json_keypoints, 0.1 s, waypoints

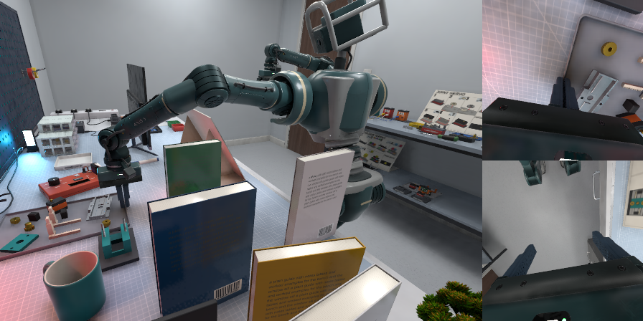R 416 15 289, 0 0 -100, 0 100 0, 110. L 124 745 20, 0 0 -100, 0 100 0, 3. Base. Camera -589 766 432, 79 -48 -38, -50 -86 5
{"right": {"points": [416.3, 15.5, 409.1, 416.3, -49.6, 289.1, 416.3, 80.4, 289.1]}, "left": {"points": [124.0, 744.4, 140.0, 123.6, 755.8, 20.0, 123.7, 733.3, 20.0]}, "base": [0.0, 0.0, 0.000]}

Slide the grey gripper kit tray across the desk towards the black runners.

{"right": {"points": [416.4, 15.3, 409.1, 416.4, -49.7, 289.1, 416.4, 80.3, 289.1]}, "left": {"points": [141.1, 727.3, 140.0, 140.3, 737.4, 20.0, 141.2, 717.4, 20.0]}, "base": [0.4, 0.3, 0.000]}
